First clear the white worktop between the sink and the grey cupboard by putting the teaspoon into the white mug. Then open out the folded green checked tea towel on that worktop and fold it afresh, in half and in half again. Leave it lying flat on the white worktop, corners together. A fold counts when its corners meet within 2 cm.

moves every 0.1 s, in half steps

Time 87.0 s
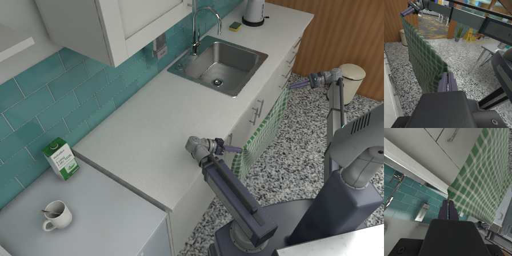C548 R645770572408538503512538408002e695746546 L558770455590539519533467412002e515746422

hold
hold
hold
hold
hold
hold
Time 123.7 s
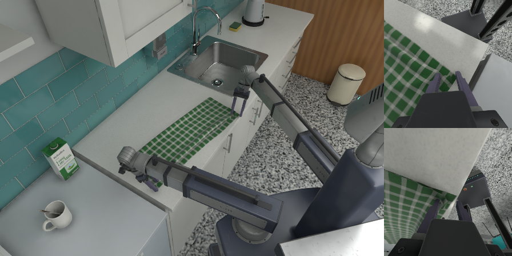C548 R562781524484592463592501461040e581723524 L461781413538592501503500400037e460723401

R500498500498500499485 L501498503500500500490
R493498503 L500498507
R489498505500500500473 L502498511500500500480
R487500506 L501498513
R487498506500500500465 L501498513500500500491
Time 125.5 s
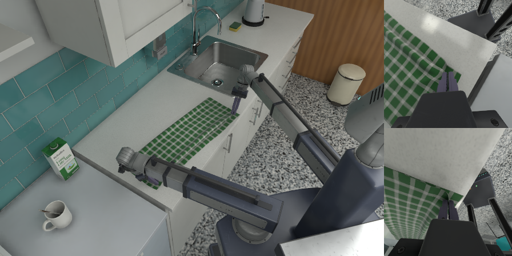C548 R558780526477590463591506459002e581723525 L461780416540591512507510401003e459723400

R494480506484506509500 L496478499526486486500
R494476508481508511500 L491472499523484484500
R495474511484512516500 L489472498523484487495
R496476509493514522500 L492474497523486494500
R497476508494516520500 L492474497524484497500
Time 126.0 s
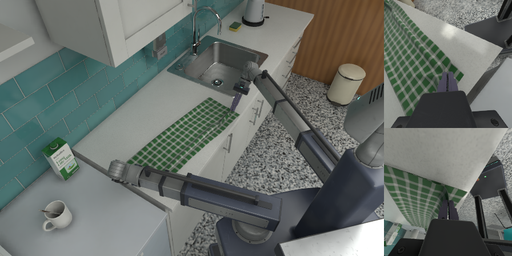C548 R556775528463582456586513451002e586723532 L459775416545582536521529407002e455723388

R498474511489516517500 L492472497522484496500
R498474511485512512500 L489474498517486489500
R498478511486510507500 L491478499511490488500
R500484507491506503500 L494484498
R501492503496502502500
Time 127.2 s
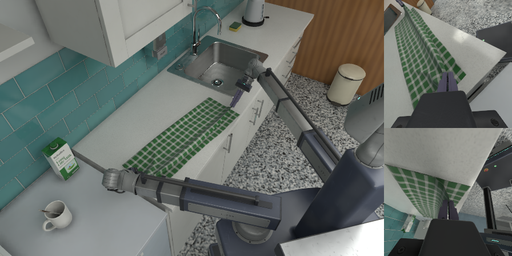C548 R555770530453574452581514442002e592723536 L457770416547574548532536412002e452723380

R508508491503504492500 L511506495497504508500
R516518484506506487500 L518516491496510514500
R522524478509508482500 L523524487486516514500
R521526480512508482500 L522526486478520512500
R513530484513510477500 L514530490476520515500
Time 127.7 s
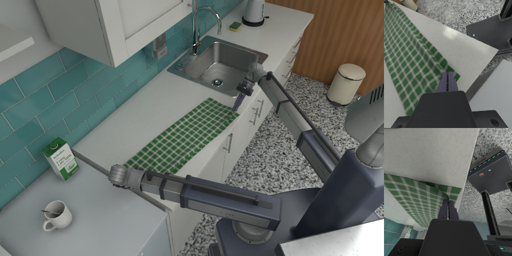C548 R559775526460582460579508439002e592723529 L461775413544583535518529406002e457723384

R504530491514512476500 L507532497477518521500
R499524497512510479500 L503526499474516514500
R498514499509504487500 L500516500469514503500
R500508500504502491500 L499506502471510500500
R500504500498500492512 L499504502478506500512
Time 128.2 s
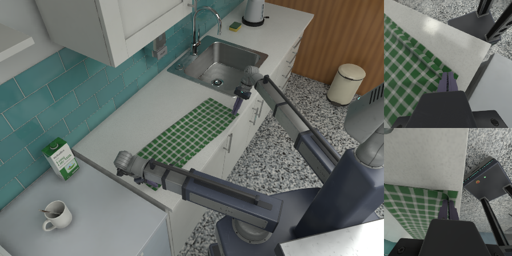C548 R559780526470590468576502435002e586723522 L461780413541591510505509400002e458723396

R501500498 L501500498486504500500
R504500498499500497526 L501498496488504499526
R506498494 L502498494491502499500
R509498494500500500538 L504498491496500499524
R510498492 L503498488
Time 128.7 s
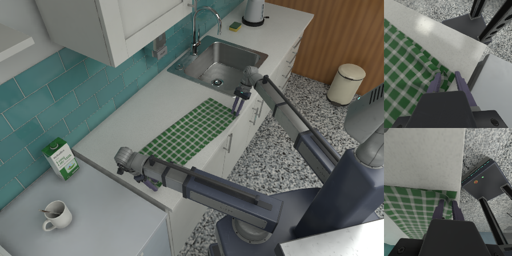C548 R560780525472590467576500435023e586723522 L461780412542591502503501400038e458723400

R513498492 L501498484
R512498489 L501498484502500501500
R515498488 L501498484504500501500
R515498488 L501498484
R515498488 L501498484
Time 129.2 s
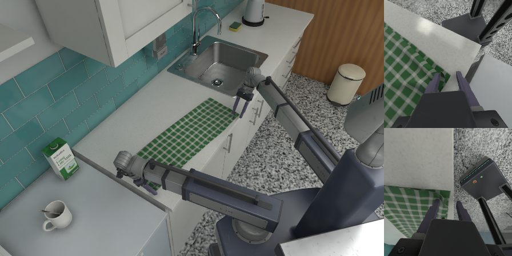C548 R563780522472590467576500435040e588723519 L461780408541591504503503400040e458723396

R514498490 L502498482
R514498490 L502498482502500501500
R515498488 L502498482
R515498488 L501496484503498499500
R510494492498500503500 L502494489511498498500
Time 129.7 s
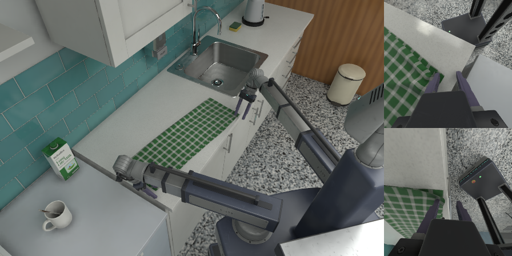C548 R566780519472590467576500435040e591723517 L461780404542591506504505400040e459723392

R505488496493500507500 L502490494519496496500
R503484499490500508500 L502486497525494495500
R503484499489500509500 L501482498526494493500
R495480504488500511500 L501478506529494496500
R490474508484500513500 L500474514532494495500
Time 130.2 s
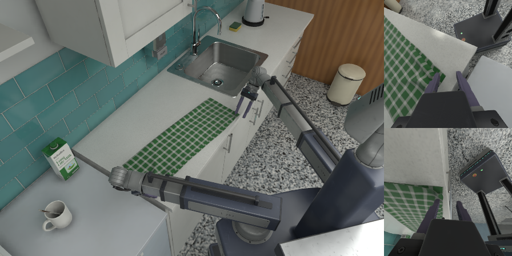C548 R565776520465584459576500435040e595723520 L461777404544585528509527404040e458723381

R487474513484500513500 L501472520529494496500
R487476513485500512500 L501474520523496494500
R492484509 L501482513514496497500
L501492506506498499500
hold
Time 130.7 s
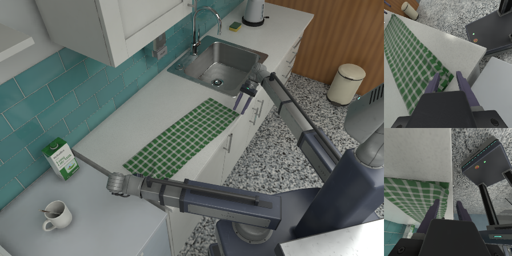C548 R563772522460578452576499435040e595723528 L461773407546579541513539409040e457723377

R501498498
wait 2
R497498498502500501496 L506498506495492497497
R492500494502502501490 L509498516492484494490
R488502489503502499500 L513500523487476491500
R484504487504502498487 L516500527482470488484
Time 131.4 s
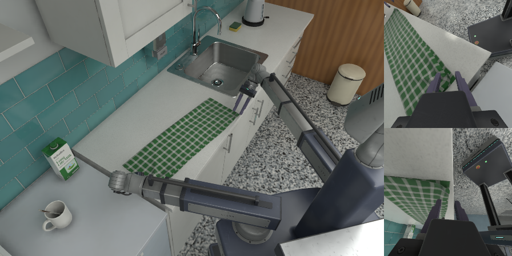C548 R562773521459579454575500434030e594723526 L462773410545579541523534409030e459723379

R483504486 L514502529480466487500
R482502488502500497494 L516502530482466488494
R482504488502500497500 L516500530483466489500
R481504485502500497494 L518500531483466489494
R481506485505502496500 L517504533483464489500
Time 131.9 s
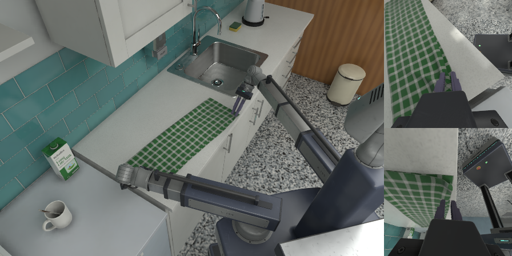C548 R557774517461581456575500434011e589723521 L466774417542581541551516416011e464723384

R483508486506502494497 L518506534481466489497
R483514486510500492500 L520512535478468493500
R481520485515500488500 L520518535474470499500
R484526487519500482500 L517526528473476508500
R491528492523500479500 L513528521473484516500
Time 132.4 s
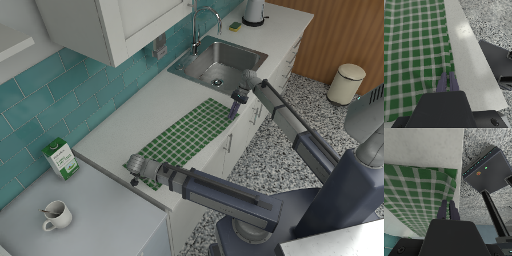C548 R552778514468588464575500434006e582723513 L470778426534587534572499431006e472723394

R495522497518500483500 L508522510479490517500
R498512499512500489504 L502512504488496514504
R502504501506500494504 L501504498496498509504
R502502501503500499497 L500502500499500504497
hold
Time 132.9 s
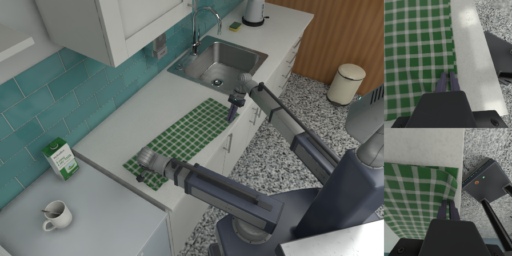C548 R552781513476593473575500434005e577723508 L471781427524593527575500434009e478723398

R502502501500500500500 L501500498500502500497
R500502500500500500507 L500500500
L499500502499500502507
hold
hold
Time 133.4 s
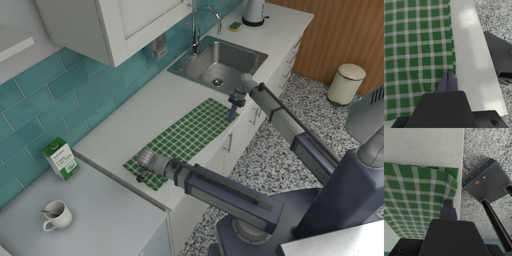C548 R552781513476593473575501434000e577723508 L471781427524593528575500434002e478723398

hold
hold
hold
R500502500499500497500 L497500498
L492500490498502499500
L484500477
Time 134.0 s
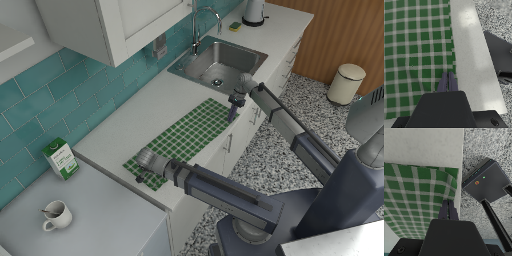C548 R552781513476593473575500434002e577723508 L470781425524593527575500434003e478723397

L476500467
L471500461500500500500
L470500458
L472500460
L474500463
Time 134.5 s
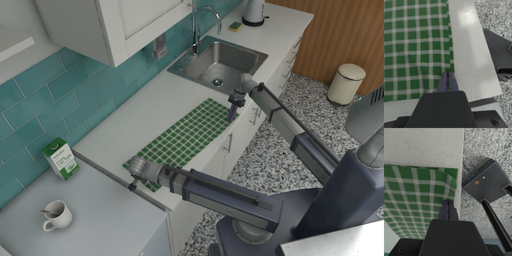C548 R552781513476593473575500434002e577723508 L464781416525593528575500434004e472723390

L476500467
L477500470
L477500470
L477500470
L480500472
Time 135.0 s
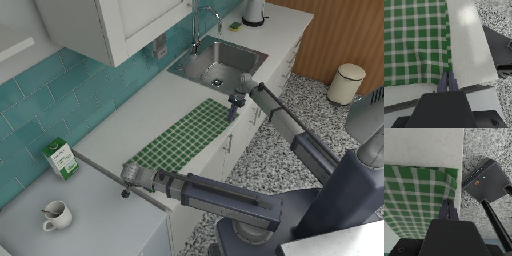C548 R552781513476593473575500434002e577723508 L458781409525593528575500434004e467723385

L482500473500500500500
L486494481506500494500
L491484489512500489500
L495476497518500483500
L500470500519500482500
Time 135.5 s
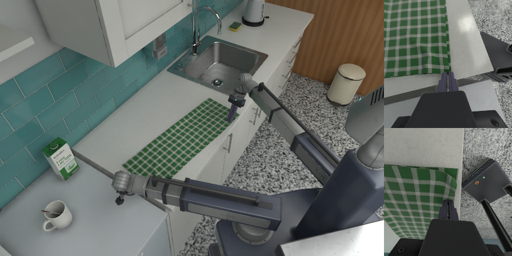C548 R552781513476593473575500434002e577723508 L456778405532588536575500434004e461723378

L501466503522500481500
L501466503519500482500
L501476503512500489500
hold
hold
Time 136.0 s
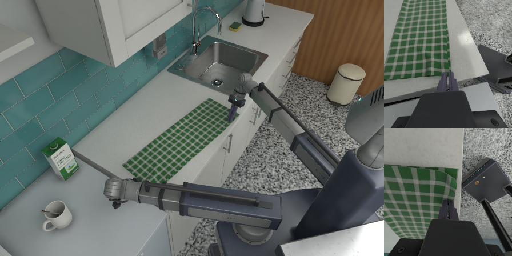C548 R552781513476593473575500434002e577723508 L456773405540579546575500434004e456723372

hold
L516498523500500500500
L535498545
L557498569
L568496581500500500500
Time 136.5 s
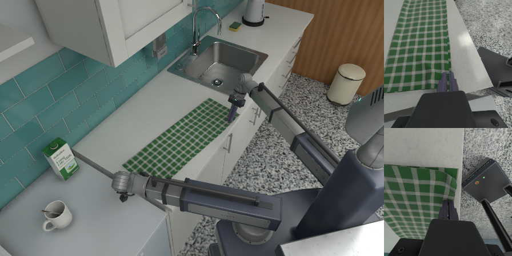C548 R552781513476593473575500434002e577723508 L464773414540579546575500434004e461723378

L574496588501500498500
L574496590
L573496589501500498500
L573496589
L573496589
